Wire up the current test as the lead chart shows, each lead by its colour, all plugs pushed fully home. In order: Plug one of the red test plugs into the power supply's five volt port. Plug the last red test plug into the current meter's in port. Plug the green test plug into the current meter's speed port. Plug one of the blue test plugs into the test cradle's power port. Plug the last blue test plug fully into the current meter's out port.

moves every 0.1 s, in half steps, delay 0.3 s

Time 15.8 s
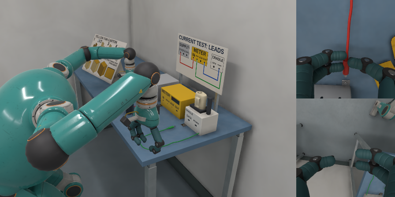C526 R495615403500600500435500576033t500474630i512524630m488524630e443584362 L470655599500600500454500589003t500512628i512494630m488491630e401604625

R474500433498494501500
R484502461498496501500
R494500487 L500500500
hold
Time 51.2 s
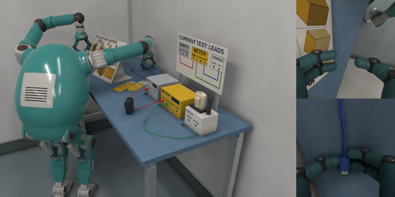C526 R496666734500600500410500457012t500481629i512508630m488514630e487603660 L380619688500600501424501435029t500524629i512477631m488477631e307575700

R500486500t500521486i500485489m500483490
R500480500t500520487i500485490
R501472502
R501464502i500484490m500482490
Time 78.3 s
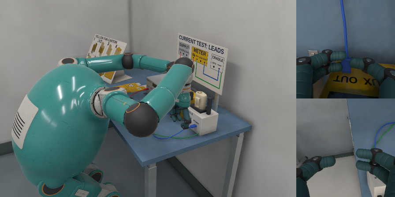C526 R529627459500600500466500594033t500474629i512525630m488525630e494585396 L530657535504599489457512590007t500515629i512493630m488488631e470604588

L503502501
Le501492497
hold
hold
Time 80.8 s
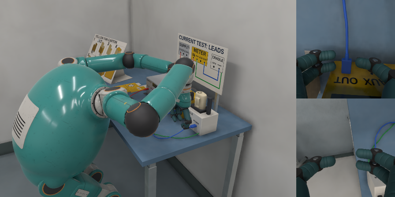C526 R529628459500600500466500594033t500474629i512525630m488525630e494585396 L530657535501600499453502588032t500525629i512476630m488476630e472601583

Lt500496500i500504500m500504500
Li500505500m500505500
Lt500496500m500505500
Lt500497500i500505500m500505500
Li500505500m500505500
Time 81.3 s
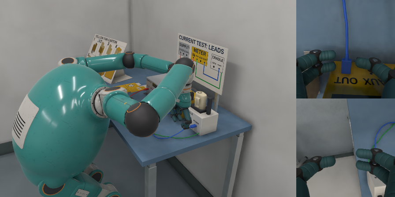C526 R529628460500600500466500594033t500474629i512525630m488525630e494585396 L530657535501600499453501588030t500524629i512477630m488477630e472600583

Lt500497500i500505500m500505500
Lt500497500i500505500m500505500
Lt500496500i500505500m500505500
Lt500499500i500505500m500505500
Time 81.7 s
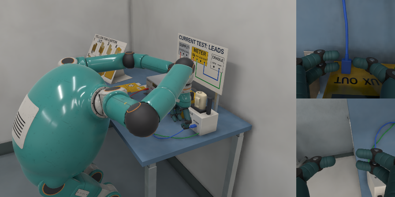C526 R529628460500600500466500594033t500474629i512525630m488525630e494585396 L530657535501600499453501588020t500520630i512483630m488483630e472600583

Lt500501500i500505501m500499500
Li500505500m500499499
L498502501503500501500i500505500
Lt500498499i500501499m500501499
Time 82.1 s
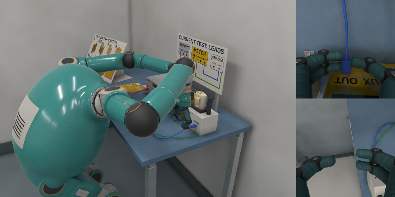C526 R529628460500600500466500594033t500474629i512525630m488525630e494585396 L530657535501600499453501588013t500518630i512488630m488487631e472600583

L500500500500500500500t500490495i500505496m500508497
Lt500483490i500511492m500514493
Lt500479486i500515490m500517490
hold
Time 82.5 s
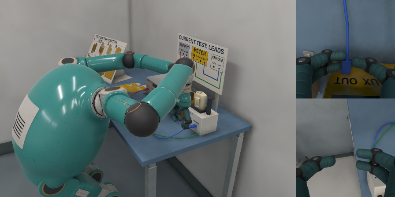C526 R529628459500600500466500594033t500474629i512525630m488525630e494585396 L530657535500600500453500588012t500519630i512493631m488486630e472600582

Lm500517490
Li500515491
Lt500481487
Lm500518490
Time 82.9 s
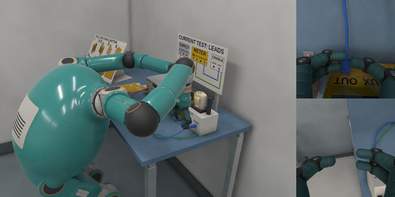C526 R529628460500600500466500594033t500474629i512525630m488525630e494585396 L530657535500600500453500588008t500515628i512493629m488487630e472600583

hold
L504500500
L508500503
L511500504
L514500507
hold
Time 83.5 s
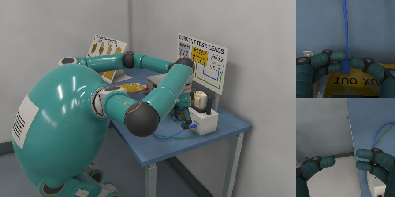C526 R529628460500600500466500594033t500474629i512525630m488525630e494585396 L530657535500600500453500588007t500515629i512493629m488488630e472600583

hold
L509500505
L503500503
L503500501
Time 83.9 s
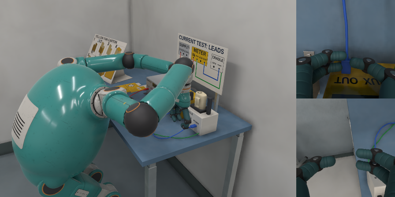C526 R529628459500600500466500594033t500474629i512525630m488525630e493585396 L530657535500600500453500588007t500515629i512493629m488488631e472601582

hold
hold
Lt500480488i500515492m500517491
Lt500492504i500502506m500505505
Lt500524520i500465521m500469519
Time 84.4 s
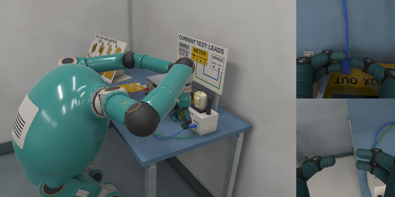C526 R529628460500600500466500594033t500474629i512525630m488525630e494585396 L530657535500600500453500588007t500515629i512493629m488488631e472601583

Lt500551517i500442517m500447516
Lt500560507i500438508m500442507
L500502500t500540498m500463498
Li500482496m500483497
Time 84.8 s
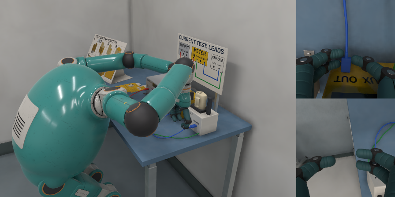C526 R529628460500600500466500594033t500474629i512525630m488525630e494585396 L530657535501600500453500588031t500525643i512479645m488475645e472600583

Li500494498
hold
hold
L500496500
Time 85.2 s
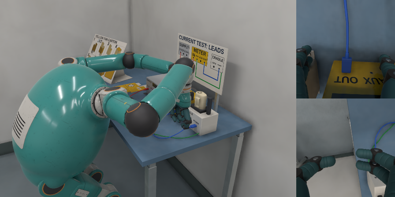C526 R529628460500600500466500594033t500474629i512525630m488525630e494585396 L530657535500600500453500588126t500575646i512428647m488427647e472601582

L497478499
L491460495
L472450487
L449448484
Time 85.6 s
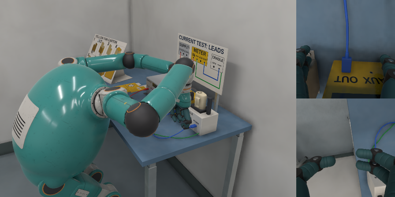C526 R529628460500600500466500594033t500474629i512525630m488525630e494585396 L530656535500600500453500588126t500575645i512427647m488426647e472601582

L437454511e481468549
Re502506499 L438464546e469474571
L441474573e461486584
L446480584e455492584
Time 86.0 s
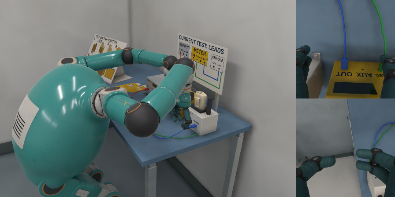C526 R529628459500600500466500594033t500474629i512525630m488525630e494585396 L522646533501600500453500588126t500575645i512427647m488426647e471595585

L451482589
L450486593501500502500
L450490593502500504500
L452490592
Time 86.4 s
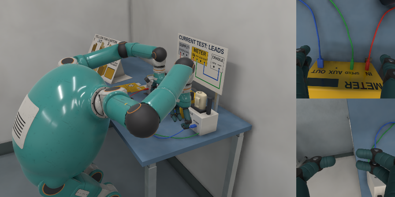C526 R529628460500600500466500594033t500474629i512525630m488525630e494586396 L510640548501600500453501588126t500575645i512427647m488426647e462591602

L455494593503498503500e435496561
L456494595e433494555
L456496595503498503500e429500552
L458498594e431500545
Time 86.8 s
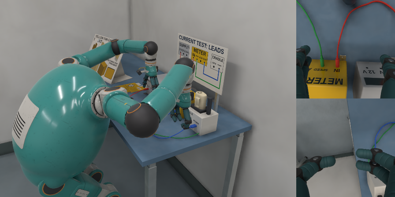C526 R529628460500600500466500594033t500474629i512525630m488525630e494586396 L499638568500600501453500588126t500575645i512427647m488426647e449592619

L458500594503498503500
L458498594
L458502596503498503500
L460502595503498503500
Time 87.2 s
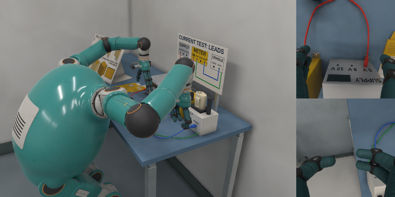C526 R529628460500600500466500594033t500474629i512525630m488525630e494586396 L489637589499600503452497588126t500575645i512427647m488426647e433591630

L463502596503498503500
L466504599503500503500e437498516
L472512601503500503500
L482518599
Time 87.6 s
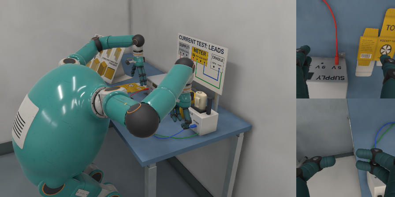C526 R529628460500600500466500594033t500474629i512525630m488525630e494586396 L480637610497600505451495587126t500575645i512427647m488426647e417592637

L498528587504500500500
L516534568504500500500
L528536542
L533534520
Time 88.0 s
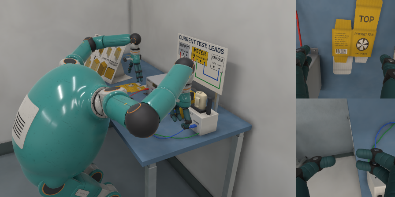C526 R529628460500600500466500594033t500474629i512525630m488525630e494586396 L475640631496600506451493587126t500575645i512427647m488426647e405593640

L523522507
hold
L502500499
hold
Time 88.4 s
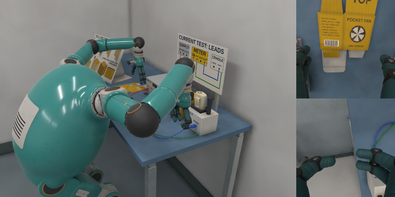C526 R529628460500600500466500594033t500474629i512525630m488525630e494586396 L480648639495600507451491587126t500575645i512427647m488426647e408597640

L502504499
L501522497
L502544495
L502550495e501516502
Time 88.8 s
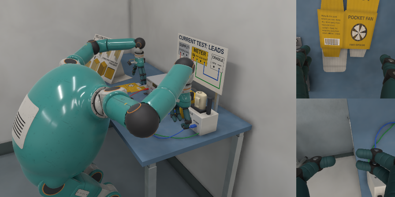C526 R529628460500600500466500594033t500474629i512525630m488525630e494586396 L481648639496600508451491587126t500575645i512427647m488426647e409598640

L502542499e503512501
L500526509e498504501
L496516520500496500500e498502501
L494504525500488500500e492502502
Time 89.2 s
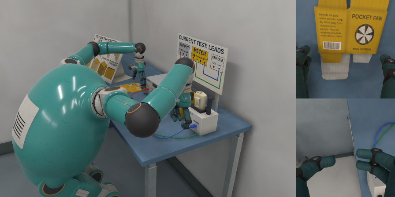C526 R529628460500600500466500594033t500474629i512525630m488525630e494586396 L481657639496600508451491586126t500575645i512427647m488426647e410601640

L488502527500480500500
L487498528500474500500
L486498526500470500500
L485500525500470500500
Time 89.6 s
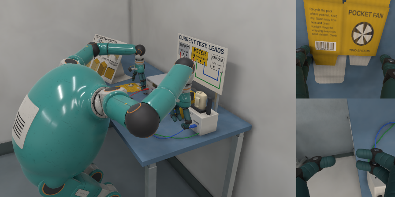C526 R529628460500600500466500594033t500474629i512525630m488525630e494586396 L480660643495600507446491583126t500575645i512426647m488426647e409602641

L482502524500470500500
L481502522500470500500
L484496518500474500500
L493476508500484500500
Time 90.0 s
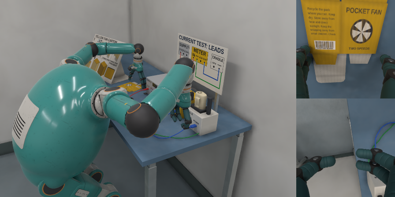C526 R529628460500600500466500594033t500474629i512525630m488525630e494586396 L477659648494600506429491570126t500575645i512426647m488426647e406602641

L498454490
L493438461499506498500
L482434436498512496500
L472436420496514495500e466464498
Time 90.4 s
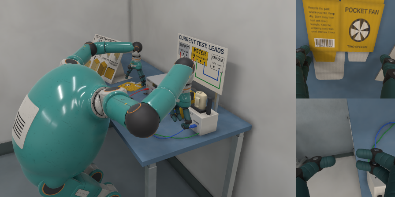C526 R529628460500600500466500594033t500474629i512525630m488525630e494586396 L474656651493600505419491557126t500575645i512426647m488426647e404601641

L469440413496516495500
L468444407494516496500
L468446402495516498500
L469446404495514498500
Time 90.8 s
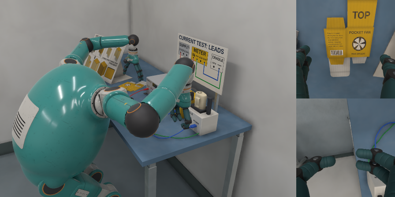C526 R529628460500600500466500594033t500474629i512525630m488525630e494586396 L470642637497600504424495564126t500575645i512426647m488426647e400595641

L473450407495514498500
L476458419497514499500
L482468436497510499500
L490482463
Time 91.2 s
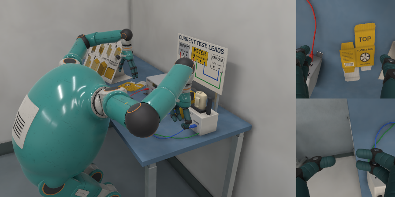C526 R529628460500600500466500594033t500474629i512525630m488525630e494586396 L464631616500600502431499573126t500575645i512426647m488426647e396590640

L497494488498502501500
hold
hold
hold
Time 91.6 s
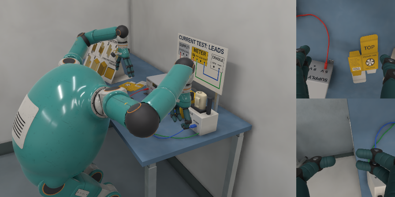C526 R529628459500600500466500594033t500474629i512525630m488525630e494586396 L461625605501600501435500576126t500575645i512426647m488426647e397587639

R499504527500498500500
R498510558500496500500t500502499i500498499m500498499
R496516583500494500500t500499500i500500501m500500501
R498516596500494500500t500502500i500498500m500498500
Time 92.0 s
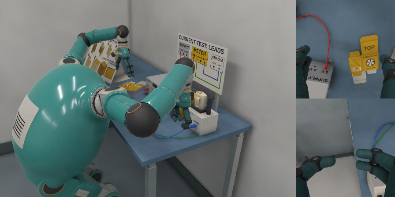C526 R529628460500600500466500594033t500474629i512525630m488525630e494586396 L461625605500600500436500577126t500575645i512426647m488426647e397587639

R497516603502494499500t500500501i500500501m500500501
R497518603502492499500
R497520605500492500500
R498520602500494500500
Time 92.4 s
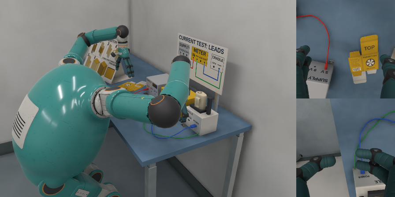C526 R528631478500600500462500593031t500475629i512524631m488524631e509584405 L461625605500600500436500577126t500575645i512426647m488426647e398587639

R498520602502494499500
R498520600503492501500e559510599
R500522595
R501522588502496499500
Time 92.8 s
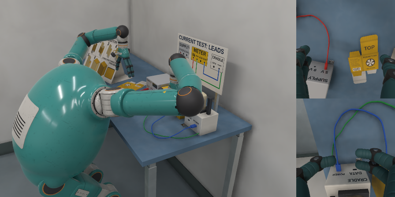C526 R528635501500600499457501590032t500475630i512524631m488524631e530586425 L461625605500600500436500577126t500575645i512426647m488426647e398587639

R501528579
R503528569
R504526562
R502524552
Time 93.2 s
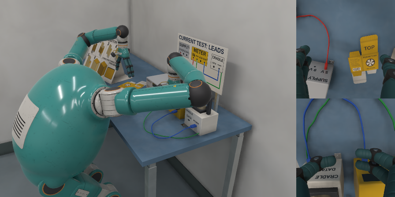C526 R527640521500600500454500589032t500475630i512524631m488524631e541588446 L461625605500600500436500577126t500575645i512426647m488426647e398587639

R501514530
R501504511
hold
hold
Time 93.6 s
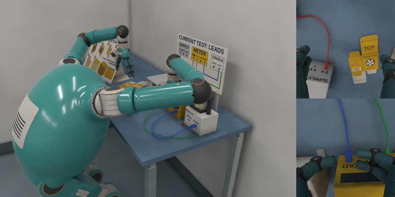C526 R527646533500600500454500589032t500475630i512524631m488524631e544592460 L461625605500600500436500577126t500575645i512426647m488426647e398587639

R501518502500498500500
R503536505
R505542506e503512505
R507540506
R504532505
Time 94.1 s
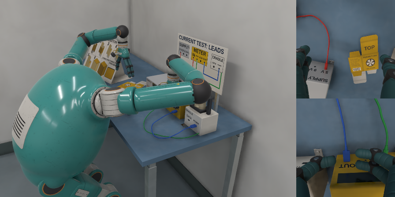C526 R528647534500600500453500588032t500475630i512524631m488524631e545593461 L461625605500600500436500577126t500575645i512426647m488426647e397587639

R503524503
hold
R502502499
R502500499
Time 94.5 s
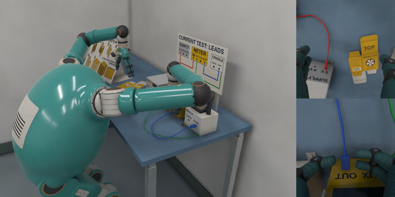C526 R529655535500600500453500588032t500475630i512524631m488524631e545596462 L461625605500600500436500577126t500575645i512426647m488426647e397586639

hold
Rt500504500i500495500m500495500
Rt500505500
Ri500494499m500494499
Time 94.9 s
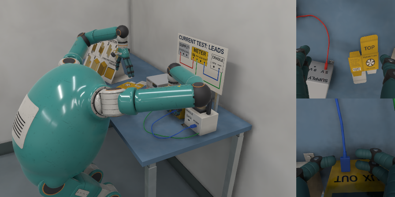C526 R529657536500600500453500588032t500475630i512524631m488524631e545597462 L461625605500600500436500577126t500575645i512426647m488426647e397586639

Rt500503499i500494499m500494499
Rt500502500i500494500m500495500
Rt500503500i500495500m500495500
Rt500503500i500495500m500495500
